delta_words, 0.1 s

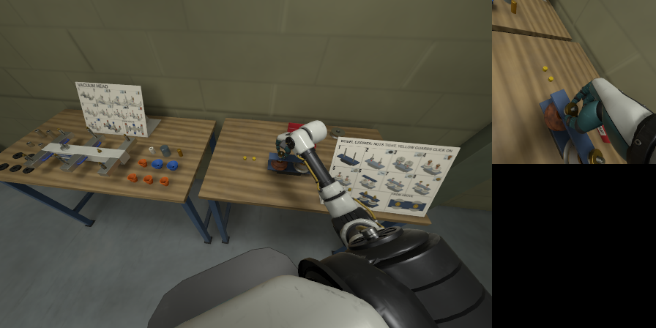R 162 566 536, -1 100 1, -45 -1 89, 14, tips 15 26 124, 15 66 125, 7 44 63, -10 42 56, -22 42 51. Base. Head -22 50. Camera 692, 0 77 64, 100 0 0

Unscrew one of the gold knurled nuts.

R right 1 ccw 10 tipleft 1 close 14t501513497i502485496m500500500r500499500l500500500 B500500500
